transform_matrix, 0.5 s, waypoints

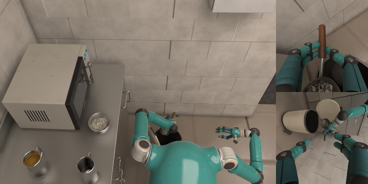R 419 -313 625, 19 88 -43, 8 42 90, 59, tips 0 -39 146, 12 38 147, -12 38 147. L 621 19 484, 75 -2 -66, -40 -80 -44, 11, tips 0 16 145, 12 -13 146, -12 -11 146. Camera -552 185 2309, 62 5 -78, 5 -100 -3
right matrix: -0.978 0.084 0.188 0.419 0.206 0.419 0.884 -0.313 -0.005 0.904 -0.427 0.625; gripper: 0.059; thumb: 0.000 -0.039 0.146; index: 0.012 0.038 0.147; middle: -0.012 0.038 0.147
left matrix: 0.520 -0.400 0.755 0.621 -0.595 -0.803 -0.016 0.019 0.613 -0.441 -0.656 0.484; gripper: 0.011; thumb: 0.000 0.016 0.145; index: 0.012 -0.013 0.146; middle: -0.012 -0.011 0.146

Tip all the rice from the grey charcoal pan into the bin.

right matrix: -0.979 0.084 0.188 0.419 0.206 0.419 0.884 -0.313 -0.005 0.904 -0.427 0.625; gripper: 0.060
left matrix: 0.510 -0.393 0.765 0.620 -0.623 -0.782 0.013 0.018 0.593 -0.483 -0.644 0.485; gripper: 0.000; thumb: 0.000 -0.008 0.134; index: 0.012 0.006 0.139; middle: -0.012 0.013 0.131
